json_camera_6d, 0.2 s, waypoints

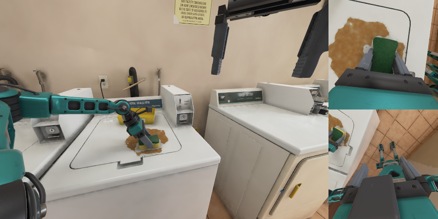R 138 -65 169, 0 93 36, 83 20 -52, 94. L -73 151 531, 49 77 41, 20 36 -91, 55. Camera 1268, 0 -93 -36
{"right": {"position": [0.138, -0.065, 0.169], "rotation": [0.553, -0.300, 0.777, 0.833, 0.201, -0.515], "gripper": 0.094}, "left": {"position": [-0.073, 0.151, 0.531], "rotation": [0.847, -0.531, -0.018, 0.204, 0.355, -0.912], "gripper": 0.055}}

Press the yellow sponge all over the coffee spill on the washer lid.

{"right": {"position": [0.138, -0.065, 0.169], "rotation": [0.553, -0.300, 0.777, 0.833, 0.201, -0.515], "gripper": 0.094}, "left": {"position": [-0.076, 0.144, 0.528], "rotation": [0.846, -0.532, -0.018, 0.204, 0.355, -0.912], "gripper": 0.053}}
